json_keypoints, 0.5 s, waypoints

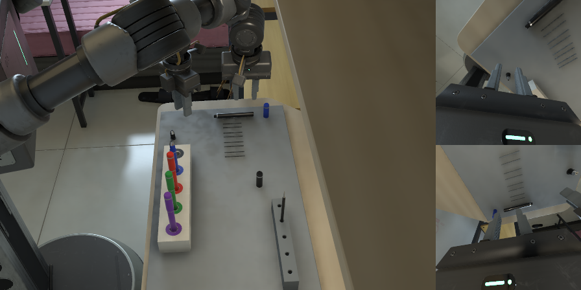R 631 -72 1036, 3 17 -99, -97 23 1, 32. L 483 -11 978, 0 -3 -100, 44 -90 2, 29. Base. Camera 382 -942 1742, 14 70 -70, 97 -24 -4
{"right": {"points": [628.3, -92.4, 1154.0, 656.9, -78.3, 1035.3, 606.0, -66.1, 1036.1]}, "left": {"points": [483.2, -7.4, 1098.2, 493.5, -32.6, 978.9, 472.3, 11.1, 977.7]}, "base": [0.0, 0.0, 0.000]}

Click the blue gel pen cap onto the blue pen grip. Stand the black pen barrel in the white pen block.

{"right": {"points": [704.1, -57.4, 1096.4, 728.6, -27.1, 979.9, 676.3, -29.7, 980.1]}, "left": {"points": [526.7, 11.0, 1082.6, 577.5, -22.7, 976.4, 585.6, 25.2, 976.2]}, "base": [0.1, 0.0, 0.000]}
